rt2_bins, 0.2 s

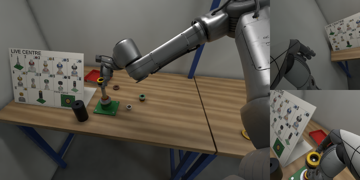R 636 -49 178, 0 39 -92, 100 0 0, 22, tips 14 23 134, 16 75 135, 7 48 68, -11 46 60. L 460 523 501, 0 0 -100, -100 0 0, 104, tips 9 10 133, 25 -112 135, 7 -113 135, -11 -113 131. Base. Head -20 41. Camera 134 -27 557, 70 -26 -66, -34 -94 0

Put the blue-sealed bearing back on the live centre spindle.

0 128 127 126 128 128 128 238 128 128 128 128 128 128 128 128 128 128 128 128 128 128 128 128 128 128 0 128 128 128 128 128 128 128 128 128 128 128 128 128 128 128 128 128
